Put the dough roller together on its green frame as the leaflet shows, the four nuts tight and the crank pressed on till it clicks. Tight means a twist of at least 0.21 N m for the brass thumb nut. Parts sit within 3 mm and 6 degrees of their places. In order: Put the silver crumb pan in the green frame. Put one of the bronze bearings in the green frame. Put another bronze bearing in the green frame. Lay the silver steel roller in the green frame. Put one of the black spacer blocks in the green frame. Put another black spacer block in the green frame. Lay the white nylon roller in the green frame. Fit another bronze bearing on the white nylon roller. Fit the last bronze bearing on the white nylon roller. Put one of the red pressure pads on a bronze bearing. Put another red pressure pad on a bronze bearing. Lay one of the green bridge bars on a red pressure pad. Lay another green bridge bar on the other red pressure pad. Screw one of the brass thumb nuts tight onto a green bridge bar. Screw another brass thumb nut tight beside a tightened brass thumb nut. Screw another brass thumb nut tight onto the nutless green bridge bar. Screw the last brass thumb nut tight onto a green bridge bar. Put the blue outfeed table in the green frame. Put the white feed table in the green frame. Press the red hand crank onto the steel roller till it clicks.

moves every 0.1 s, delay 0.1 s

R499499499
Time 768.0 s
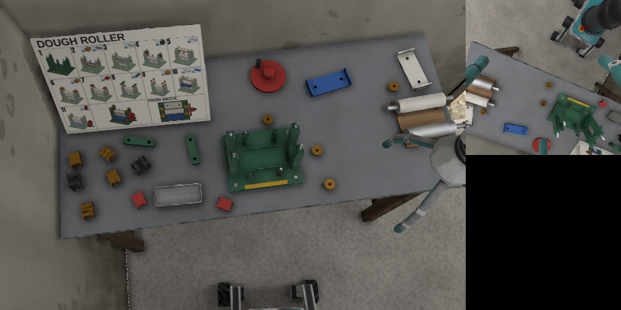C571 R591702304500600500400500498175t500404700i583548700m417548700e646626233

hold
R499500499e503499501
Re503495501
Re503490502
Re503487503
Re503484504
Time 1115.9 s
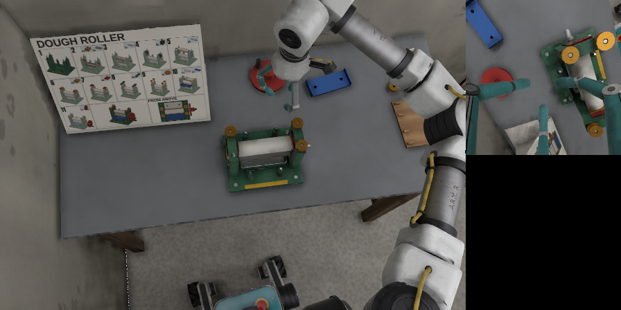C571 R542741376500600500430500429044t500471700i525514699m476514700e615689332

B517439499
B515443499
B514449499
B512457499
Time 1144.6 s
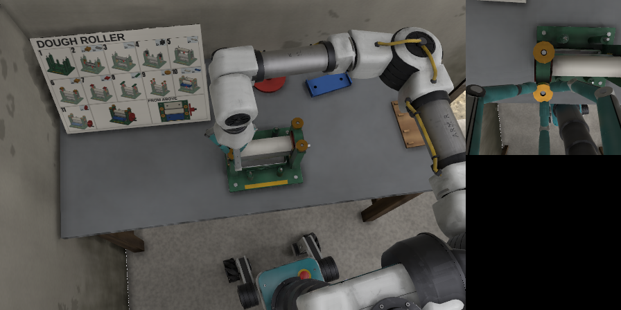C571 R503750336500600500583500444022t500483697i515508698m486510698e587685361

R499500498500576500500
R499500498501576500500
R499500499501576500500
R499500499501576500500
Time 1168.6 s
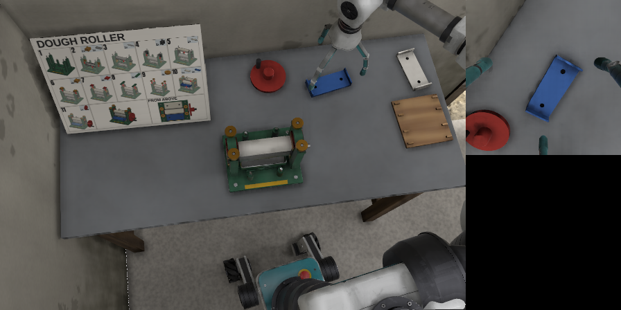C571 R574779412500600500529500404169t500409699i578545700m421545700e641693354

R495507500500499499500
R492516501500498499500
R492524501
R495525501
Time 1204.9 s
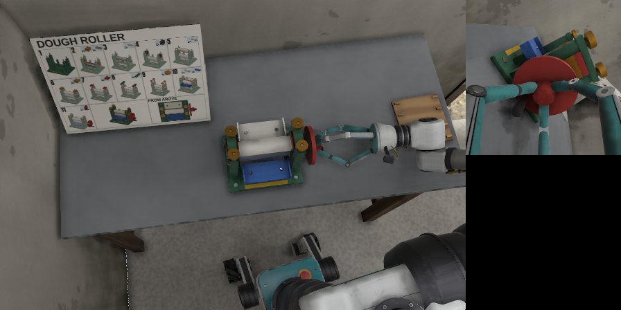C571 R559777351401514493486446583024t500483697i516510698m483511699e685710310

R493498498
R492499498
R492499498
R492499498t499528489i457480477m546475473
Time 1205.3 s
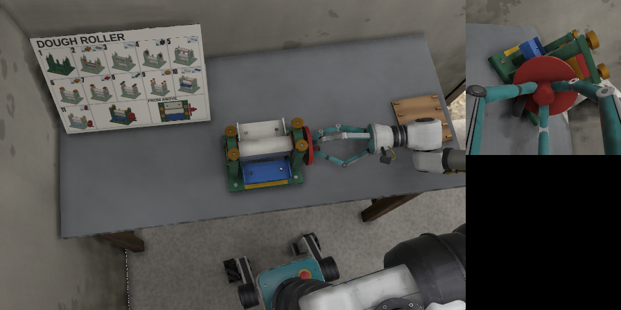C571 R557777350401514493486446583024t500483697i516510698m483511699e684711310

R494499498
hold
hold
hold
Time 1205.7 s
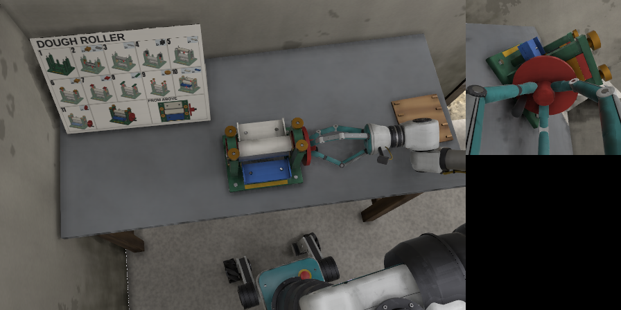C571 R555777350401514493486446583024t500483697i516510698m483511699e684712310

hold
R499499498
R501499498
R503499498
R505500499
R506500499t499527490m547475472
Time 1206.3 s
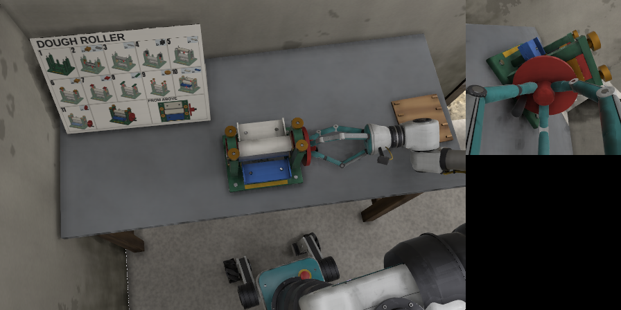C571 R556777350401514492486446583025t500483697i516510698m483511699e684711310

hold
hold
hold
R500500499
R499500499
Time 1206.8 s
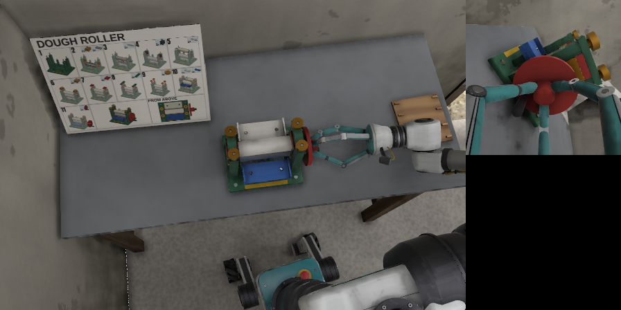C571 R557777350401514493486446583025t500483697i516510698m483511699e685711310

R498500499
R498499499
hold
Rt499526491i456481478m546474472
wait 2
R498500499t500514496i477490491m525486489
Rt500501500i500500501m501500500
Rt500499500i501500500m499501500
Rt500498500i501500500
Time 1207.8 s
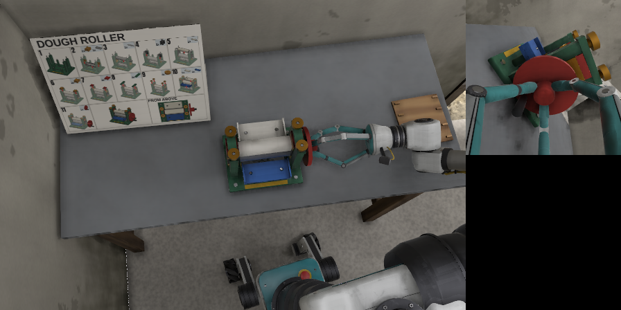C571 R557777350401514493486446583028t500482698i518511699m481512699e684711310

Rt500498500i501500500m499500500
Rt500498500i501501500m498501500
Rt500490501i507505500m492504500
Rt500489501i510506500m492504500
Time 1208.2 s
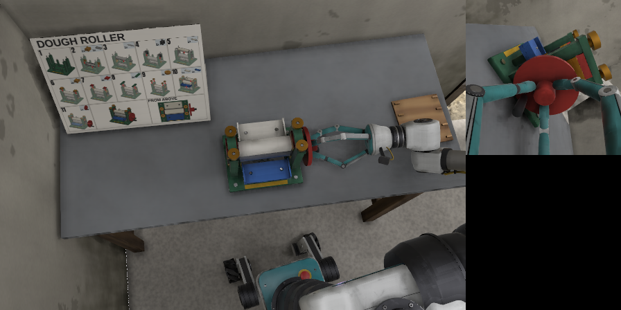C571 R556777350401514493486446583035t500478698i521512699m479514699e684711310

Rt500491501i508504500
hold
Rt500498500i502501501m499500500
Ri502501501
Rt500499500
R500499499
R506498500
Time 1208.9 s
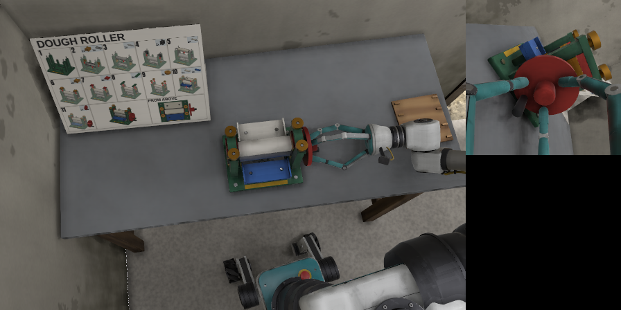C571 R556777350401514493486446583051t500468699i527516699m472517699e684711310

R517496502i502501501
R529489504
R539478504i499499500
R538468504
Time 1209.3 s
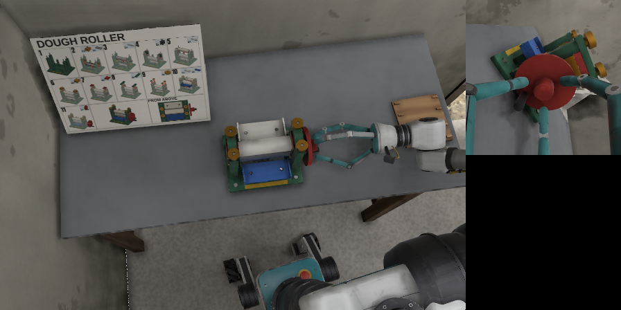C571 R563775351401514493486446583053t500468699i529517700m472516699e688706308

R530461503
R520462502
R513470501
R508480500
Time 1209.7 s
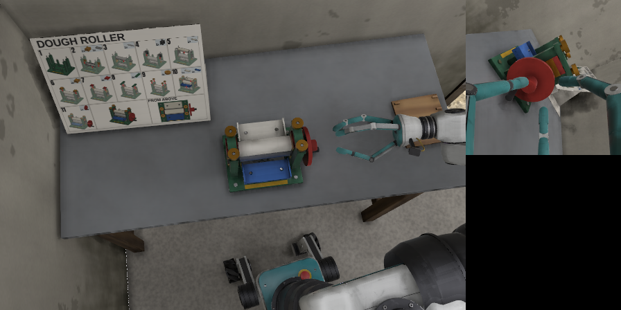C571 R573763353401514493486446583052t500468699i528516700m472517699e692695304

hold
R501495499
hold
hold
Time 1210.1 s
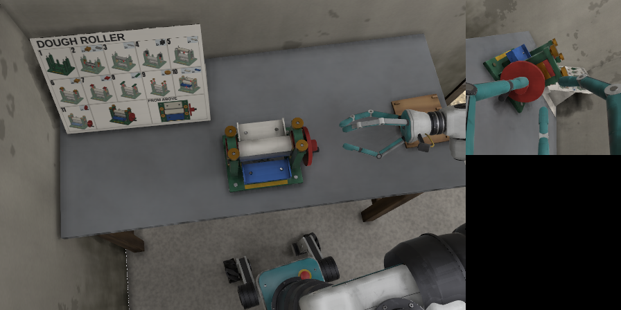C571 R575760353401514493486446583052t500468699i528516700m472516699e693693303

hold
hold
hold
hold
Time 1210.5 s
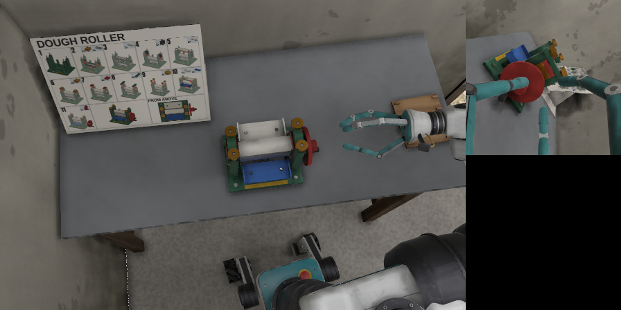C571 R575759353401514493486446583052t500468699i528516700m472516699e693693303

hold
hold
R499499499
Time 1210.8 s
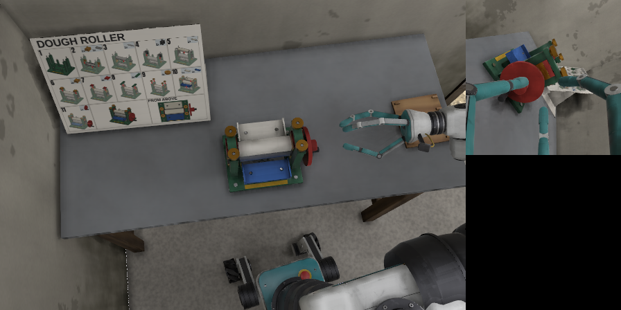C571 R575759353401514493486446583052t500468699i528516700m472516699e693693303

done
